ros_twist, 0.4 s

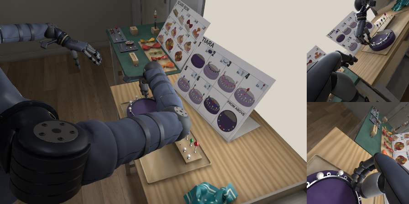R 625 69 68, 5 -1 -100, 56 83 2, 1, tips 14 37 124, 24 55 125, 6 52 124, -10 43 56, -22 42 51. L 546 365 146, 15 -31 -94, -41 85 -35, 96, tips 15 12 123, 21 -106 124, 4 -106 125, -13 -107 122, -28 -104 102. Base. Camera 7 -477 738, 59 47 -66, 63 -78 1

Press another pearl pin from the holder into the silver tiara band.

right_twist: {linear: {x: 0.003, y: -0.001, z: 0.010}, angular: {x: 0.00, y: 0.00, z: 0.00}}
right_gripper: {position: 0.000}
right_thumb: {thumb_x: -0.003, thumb_y: -0.010, thumb_z: 0.003}
right_index: {index_x: 0.001, index_y: 0.004, index_z: 0.000}
right_middle: {middle_x: 0.000, middle_y: 0.000, middle_z: 0.000}
right_ring: {ring_x: 0.000, ring_y: 0.000, ring_z: 0.000}
right_little: {little_x: -0.002, little_y: 0.002, little_z: -0.002}
left_twist: {linear: {x: 0.000, y: 0.000, z: 0.000}, angular: {x: 0.00, y: 0.00, z: 0.00}}
left_gripper: {position: 0.096}
left_thumb: {thumb_x: 0.000, thumb_y: 0.000, thumb_z: 0.000}
left_index: {index_x: 0.000, index_y: 0.000, index_z: 0.000}
left_middle: {middle_x: 0.000, middle_y: 0.000, middle_z: 0.000}
left_ring: {ring_x: 0.000, ring_y: 0.000, ring_z: 0.000}
left_little: {little_x: 0.000, little_y: 0.000, little_z: 0.000}
cmd_vel: {linear: {x: 0.000, y: 0.000}, angular: {z: 0.000}}
